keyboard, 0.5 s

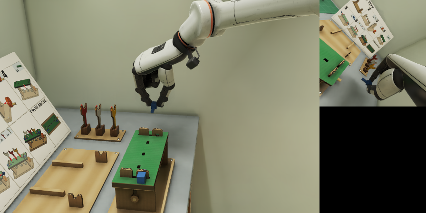R -21 389 912, 1 96 28, -97 -6 22, 2, tips 20 49 177, 23 80 178, 9 64 89, -14 61 79, -31 60 72. Base. Camera 534, 0 41 91, 100 1 0

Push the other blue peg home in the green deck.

> d17 f3 s65 x2
